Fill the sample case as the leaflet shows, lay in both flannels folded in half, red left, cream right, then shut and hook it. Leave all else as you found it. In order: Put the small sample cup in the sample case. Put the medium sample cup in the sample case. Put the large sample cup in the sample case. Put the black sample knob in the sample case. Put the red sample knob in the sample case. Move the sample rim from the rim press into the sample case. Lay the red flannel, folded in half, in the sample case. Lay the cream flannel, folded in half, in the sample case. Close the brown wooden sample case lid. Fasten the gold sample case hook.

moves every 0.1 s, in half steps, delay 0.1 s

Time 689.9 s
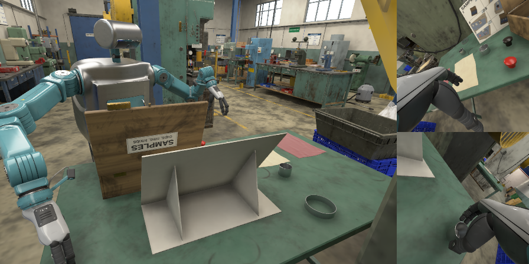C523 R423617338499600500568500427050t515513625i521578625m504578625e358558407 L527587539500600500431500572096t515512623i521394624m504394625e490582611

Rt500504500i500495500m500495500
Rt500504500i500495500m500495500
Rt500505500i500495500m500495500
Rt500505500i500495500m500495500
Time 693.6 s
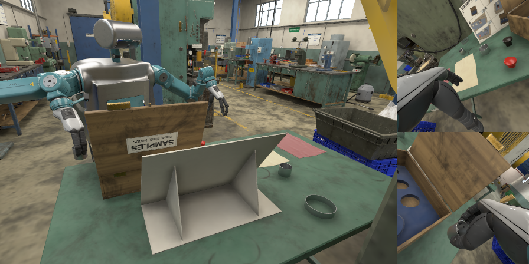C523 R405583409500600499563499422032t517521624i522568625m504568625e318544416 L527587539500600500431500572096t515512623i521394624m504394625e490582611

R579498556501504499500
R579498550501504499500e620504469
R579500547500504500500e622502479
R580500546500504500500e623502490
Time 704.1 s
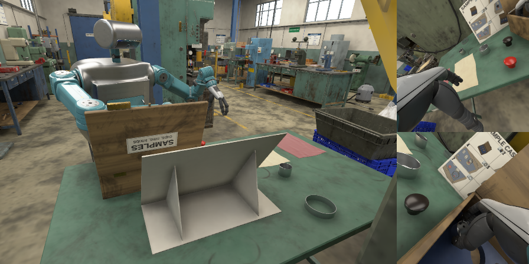C523 R484615442500600499552500415032t514521624i521568625m504569625e408559427 L527587539500600500431500572096t515512623i521394624m504394625e490582611

R498498496
R498502496
R500504497
R500506500
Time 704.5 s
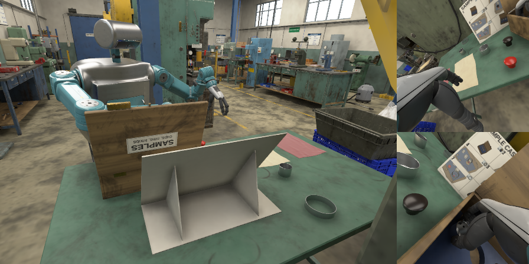C523 R484615441500600500552500415032t516521624i521568625m505568625e407559427 L527587539500600500431500572096t515512623i521394624m504394625e490582611

R500508500
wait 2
R497504500
R496504499
R496504499t500521495
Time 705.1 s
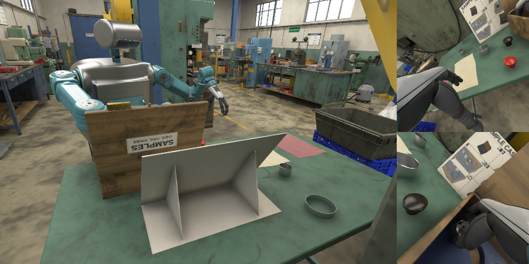C523 R484615441500600500552500415032t516521625i521568625m505568625e407560426 L527587539500600500431500572096t515512623i521394624m504394625e490582611

R494502503
R494502503
R496502502
R497500503
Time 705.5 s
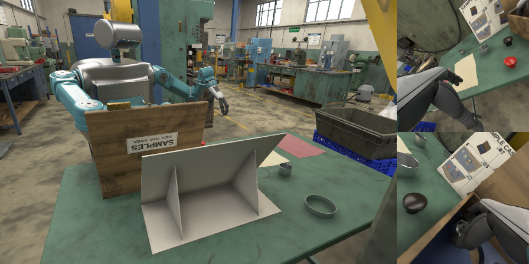C523 R483615441500600500552500415032t516521624i521568625m505568625e407560426 L527588539500600500431500572096t515512623i521394624m504394625e490582611

hold
R500504503
R500506503
R499508501
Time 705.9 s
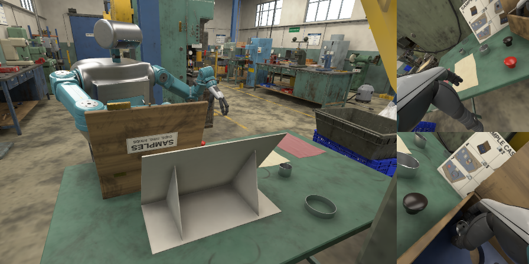C523 R484615441500600499552500415032t516521624i521568625m505569625e407560426 L527587539500600500431500572096t515512623i521394624m504394625e490582611

hold
R497508503
R495506506
hold
R496504507
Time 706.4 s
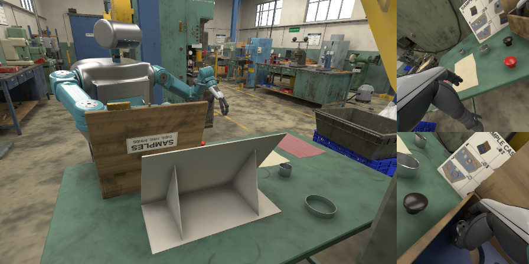C523 R483615442500600499552499414032t516522624i521568626m505569625e407560426 L527588539500600500431500572096t515512623i521394624m504394625e490582611

R495502509
R497502506
R500504500
R501506499
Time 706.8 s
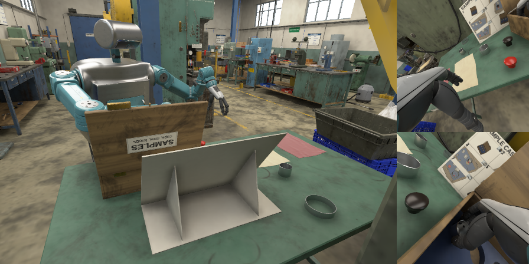C523 R483615442500600499552500415032t515521624i521568626m505569625e407560426 L527587539500600500431500572096t515512623i521394624m504394625e490582611

R500508500
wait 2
R503506503
R503504506
R502504504
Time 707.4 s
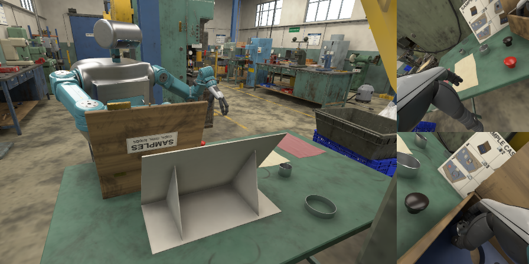C523 R483615442500600500552500415032t515521624i521568625m505569625e407560427 L527587539500600500431500572096t515512623i521394624m504394625e490582611

R503502503
R504502504
R504500504
R504500501
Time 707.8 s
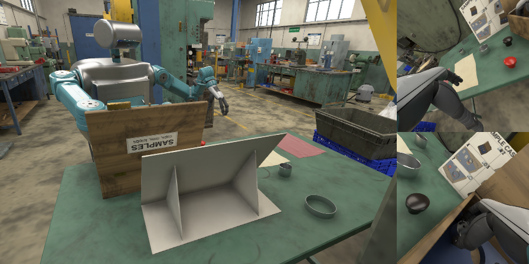C523 R484615442500600499552500414032t514521624i521568625m505569625e408560427 L527587539500600500431500572096t515512623i521394624m504394625e490582611

R503502503
R501504501t504521495
hold
R500506503
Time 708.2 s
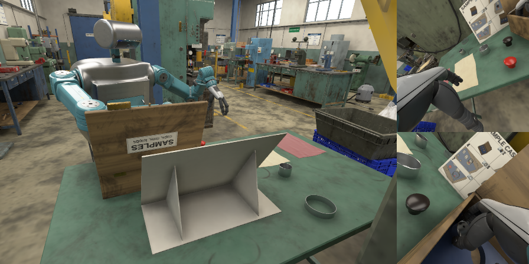C523 R484615442500600499552500415032t513521624i521567625m505569625e408560427 L527587539500600500431500572096t515512623i521394624m504394625e490582611

hold
R501506501
R504504498
hold
R506504500t505521495m500491497
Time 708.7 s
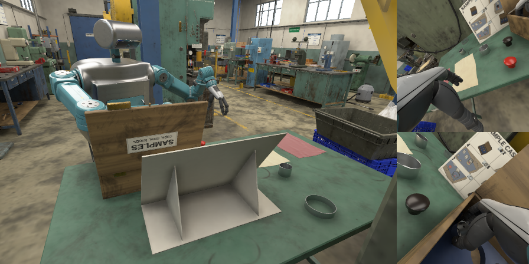C523 R484615442500600500552500415032t514521624i521567625m505569625e408560427 L527587539500600500431500572096t515512623i521394624m504394625e490582611

R504500498
R501502499
R500504497
hold
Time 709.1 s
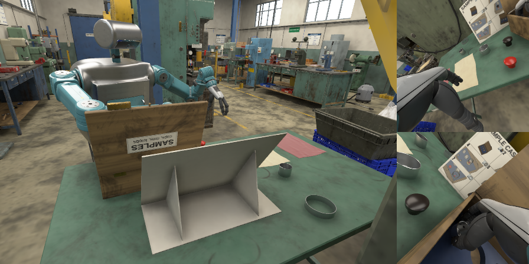C523 R484615442500600500552500415032t515520624i521567625m504568625e408560427 L527587539500600500431500572096t515512623i521394624m504394625e490582611

R501506499
hold
R503506497
R503504494
R503504494
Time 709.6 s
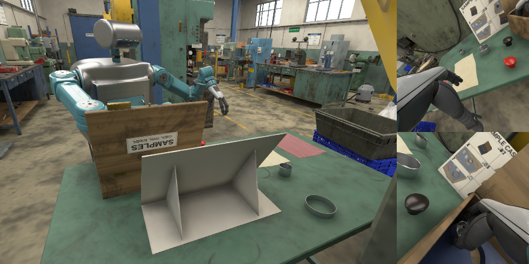C523 R484615442500600500552500415032t515520624i521566625m504568625e408560427 L527587539500600500431500572096t515512623i521394624m504394625e490582611

R504502493
R500500494
R498502496
R499504499
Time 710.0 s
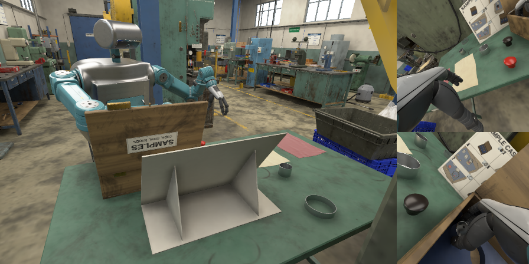C523 R484615441500600500552500415032t516520625i521566625m504567625e407560427 L527587539500600500431500572096t515512623i521394624m504394625e490582611

R499506499
hold
R500508497500500500500
R498506496
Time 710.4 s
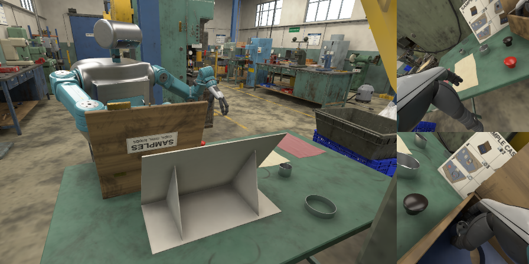C523 R484615441500600500552500415032t517520625i521566625m504567625e407560427 L527587539500600500431500572096t515512623i521394624m504394625e490582611

R497504494
hold
R497502494t500522495m500494498
R495500493
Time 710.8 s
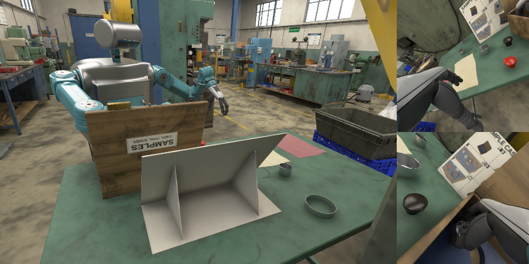C523 R484615441500600500552500415032t518520625i521566625m504567625e407560426 L527587539500600500431500572096t515512623i521394624m504394625e490582611

R495502493
R496500496
R498500496
R500502497t499523494
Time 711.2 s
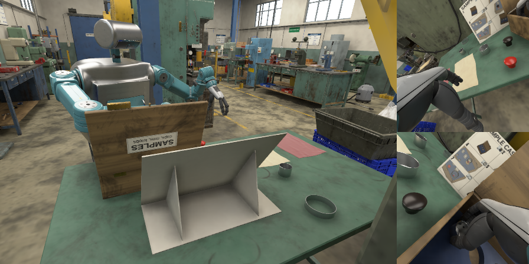C523 R483615441500600500552500415032t517520625i521567625m504567625e406560426 L527587539500600500431500572096t515512623i521394624m504394625e490582611

R500504497
R500506497
R500508497
R499508499t499522495
R497506497
R493504499
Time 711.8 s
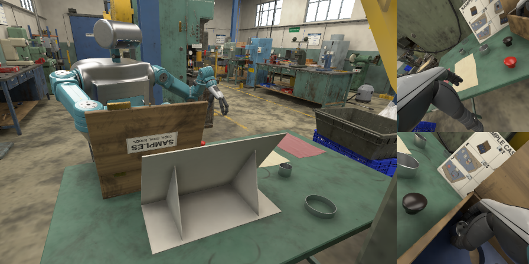C523 R484615441500600500552500415032t517520624i521567625m504567625e407561426 L527587539500600500431500572096t515512623i521394624m504394625e490582611

hold
R494502500
R494500500
R497502500t498521495
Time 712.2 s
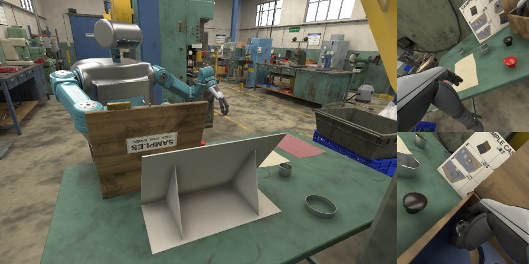C523 R483615441500600500552500415032t517521624i521567625m504568625e406561426 L527588539500600500431500572096t515512623i521394624m504394625e490582611

R499506499
R499508499
hold
R499508499
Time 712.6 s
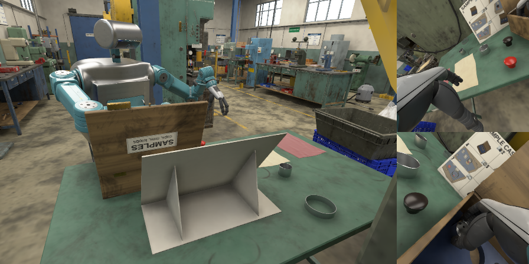C523 R483615442500600500552500415032t515521624i521567625m504568625e407561426 L527587539500600500431500572096t515512623i521394624m504394625e490582611

R496506499
R493504502
hold
R494502503
R497502503
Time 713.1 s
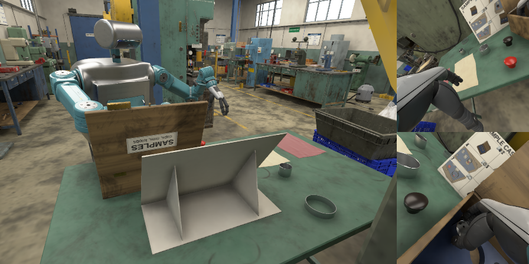C523 R483615442501600500552499415032t515521624i521568625m504569625e406561426 L527588539500600500431500572096t515512623i521394624m504394625e490582611

R499504501m501491497
R500506500
R500508500
hold
R499508501
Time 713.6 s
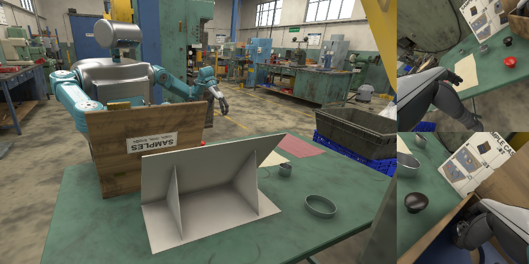C523 R483615442500600500552500415032t515521624i521568625m505569625e407561426 L527587539500600500431500572096t515512623i521394624m504394625e490582611

R499506504
R499506507
R499504507
R502502507
R500502506
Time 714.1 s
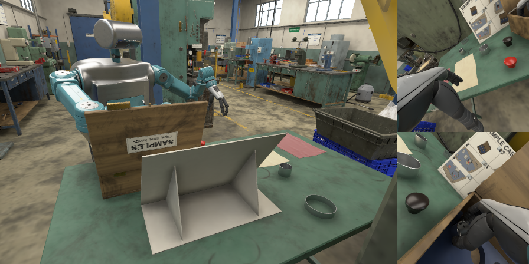C523 R483615442500600500552499415032t514521624i521568625m505569625e407561427 L527587539500600500431500572096t515512623i521394624m504394625e490582611

R497504503
R499506501t503520496
R499508501
hold
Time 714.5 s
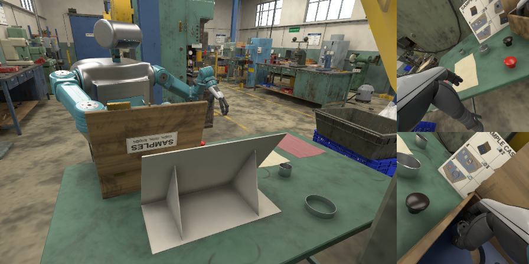C523 R483615442500600499552499415032t513521624i521568625m505569625e407561427 L527587539500600500431500572096t515512623i521394624m504394625e490582611

hold
R502506504
R503506506t504521495i499486496
R503504508
R503502506
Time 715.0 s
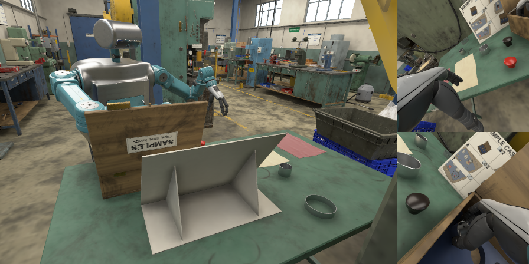C523 R484615442500600500552500415032t513521624i521567625m505569625e407561427 L527587539500600500431500572096t515512623i521394624m504394625e490582611

R503502503
R501504501
R501506501
Rt506521495
R501508501
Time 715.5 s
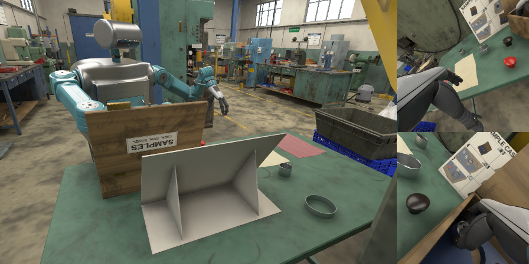C523 R484615442500600500552500415032t513521624i521567625m505569625e408561427 L527587539500600500431500572096t515512623i521394624m504394625e490582611

hold
R504506501
R504504501
R501504501
R500506500
hold
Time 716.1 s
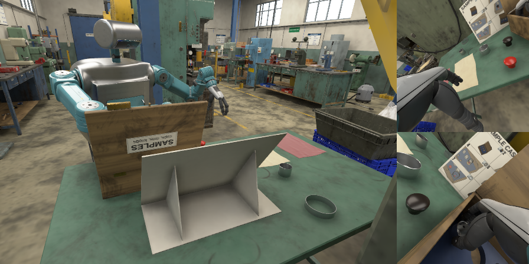C523 R484615442500600500552500415032t514521624i520567625m505569625e407561427 L527587539500600500431500572096t515512623i521394624m504394625e490582611

R501508501
R503506503
R506504500
R507504501
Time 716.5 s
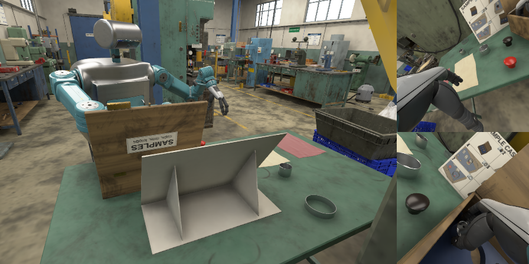C523 R484615442500600500552500415032t514520625i520567625m505568625e407561427 L527587539500600500431500572096t515512623i521394624m504394625e490582611

R507502501
R506500500
R501502499
Rt506522495i500488496m500493497
hold
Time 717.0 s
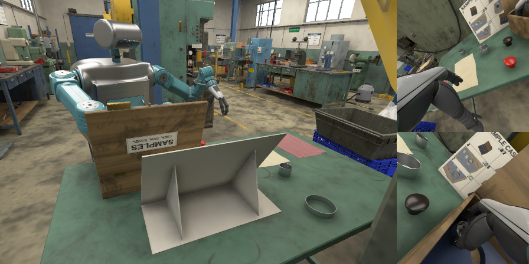C523 R484615442500600500552500415032t515520625i520566625m505568625e407561427 L527587539500600500431500572096t515512623i521394624m504394625e490582611

hold
R501502501t503514498i499493498m500496499
R499502501t500502500i500499500m500499500
Rt499499500i500501500m500501500
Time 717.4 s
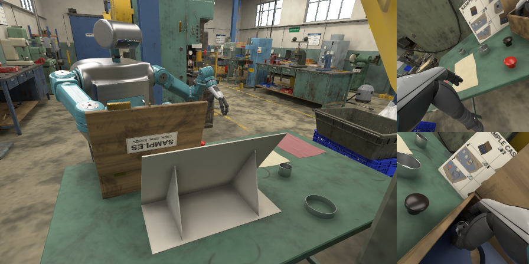C523 R484615442500600500552500415032t516520625i521567625m504568625e407561427 L527587539500600500431500572096t515512623i521394624m504394625e490582611

Rt499498500i500501500m500502500
R500502503t499498500i500501500m500502500
Rt500497500i500502500m500502500
Rt500493500i500509500m500508500
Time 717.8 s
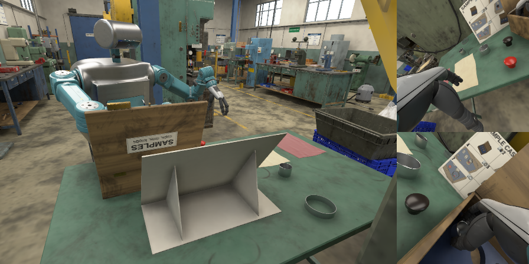C523 R484615442500600500552500415036t515518625i521569625m504570625e407561427 L527587539500600500431500572096t515512623i521394624m504394625e490582611

Ri500511500m500508500
Rm500508500
Rt500496499i500508499m500508500
Ri501506500m500507500
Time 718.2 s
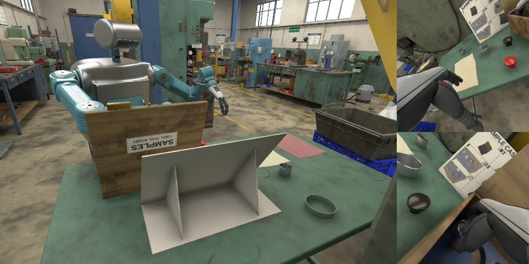C523 R484615443500600500552500415050t515513625i521579625m504576625e407561427 L527587539500600500431500572096t515512623i521394624m504394625e490582611

Rm500508500
Rt500499500i500499500
Rt500503500i500499500m500502500
Rt500510500i500494500m500498500
Rt501518499i500490500m500495500
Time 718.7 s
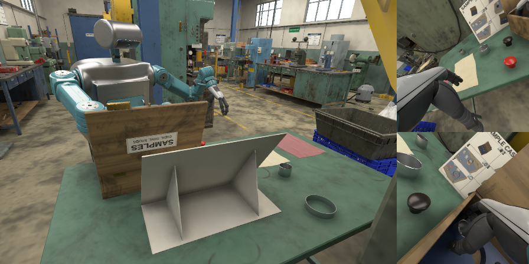C523 R484615443500600500552500415054t515511624i521582625m504578625e407561427 L527587539500600500431500572096t515512623i521394624m504394625e490582611

Rt501523497i500486499m500494499
R500486497t501514498i500491499m500497499
R500462497t500506499m500494499
R499434499t500498500i499500500m500496500
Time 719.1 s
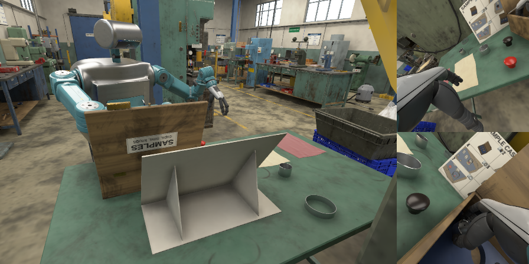C523 R484615442500600500552500415033t516526623i521573625m504575625e407561427 L527587539500600500431500572096t515512623i521394624m504394625e490582611

R494418500t499495501i500503501m500498501
R486412503t500498500i500502500m500499500e498452487
R473412505501498501500t500503500i501499500m500501500e491450483
R456424501t500503499i500499499m500502499
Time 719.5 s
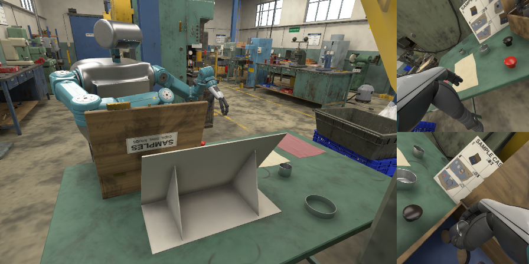C523 R482599443500600500552500415038t515521624i521575625m504573625e407553425 L527587539500600500431500572096t515512623i521394624m504394625e490582611

R436442490500494500500t500495500i500504500m500507500
R421460480500494500500t500492500i500506500m500507500e435468452
R414470476501494501500t500489501i500508501m500508501e427462452
R412478474500494503500t500494500i500504500m500503500e423472457
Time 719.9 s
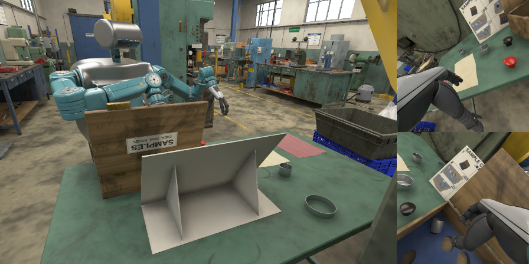C523 R470585441501600500555499417043t515520624i521577625m504578625e398546417 L527587539500600500431500572096t515512623i521394624m504394625e490582611

R412484474500494503500t500494500i500504500m500503500
R412486472t500496500i500503500m500502500
R411490470501496501500
R411496470501494501500t500497500i500502500m500502500
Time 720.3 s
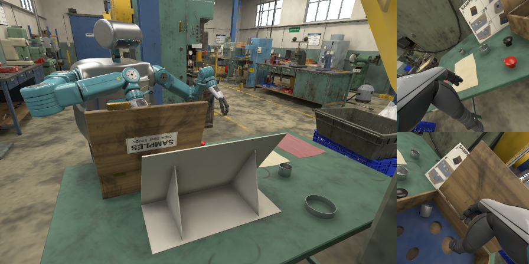C523 R449581435501600500559500419057t515511624i521583625m504583625e376542407 L527587539500600500431500572096t515512623i521394624m504394625e490582611

R412500469500494503500
R412500466500496503500t500498500i500502500m500502500e391496490
R412500466500496500500
R413500464500496500500t500498500i500502500m500502500
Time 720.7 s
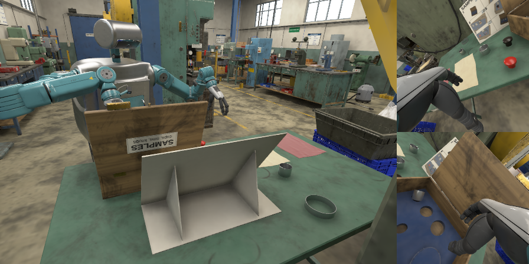C523 R432580429500600500562500421060t515509624i521584625m504585625e358543405 L527587539500600500431500572096t515512623i521394624m504394625e490582611

R420500463501496501500
R451500474
hold
hold
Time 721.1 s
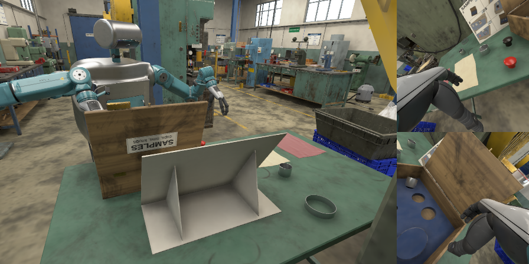C523 R416580423500600500564500423063t515508624i522586625m504586625e336543408 L527587539500600500431500572096t515512623i521394624m504394625e490582611

hold
hold
R520500513500494503500t500497500i500503500m500503500
R541502529500486503500
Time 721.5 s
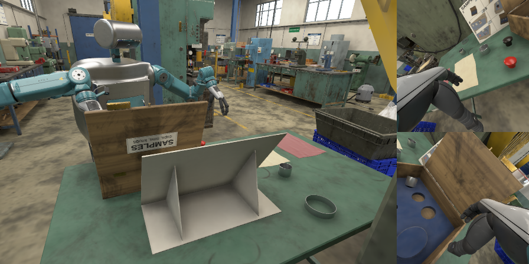C523 R417580423500600501564500423064t515507624i522586625m504586625e338543408 L527587539500600500431500572096t515512623i521394624m504394625e490582611

R559500543502480504500
R565500551503478503500e583494489
R573500550503476503500
R579502547504474504500
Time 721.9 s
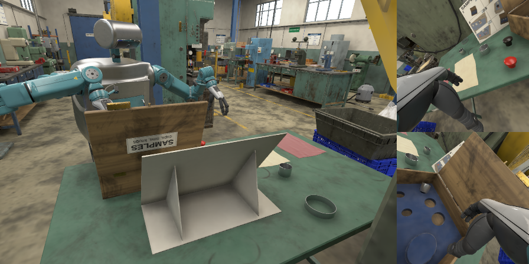C523 R427580431497600501573503432069t515505624i522589625m504589625e351543405 L527587539500600500431500572096t515512623i521394624m504394625e490582611

R581502544504474504500
R583502540503474503500
R584504533503476503500
R583510524503480503500e569500517
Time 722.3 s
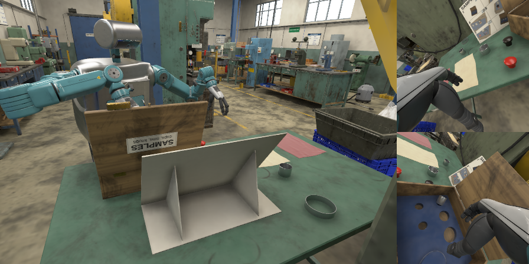C523 R447581441493600503586508449069t515505624i522589625m504589625e374543407 L527587539500600500431500572096t515512623i521394624m504394625e490582611

R582524517501488501500
R576534515
R564538510
R553534505
